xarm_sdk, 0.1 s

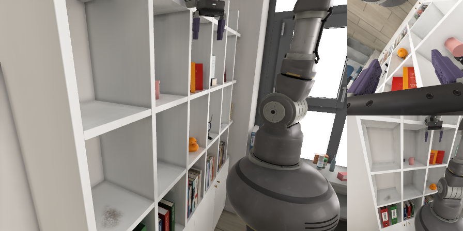R 284 158 1734, 8 0 -100, -5 100 0, 94. Camera -454 493 1636, 93 -25 -27, -26 -97 0
arm.set_servo_cartesian([283.8, 158.1, 1734.0, -180.0, 4.7, -177.1])
arm.set_gripper_position(850)

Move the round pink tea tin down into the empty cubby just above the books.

arm.set_servo_cartesian([277.2, 161.4, 1709.4, -180.2, 15.2, -170.6])
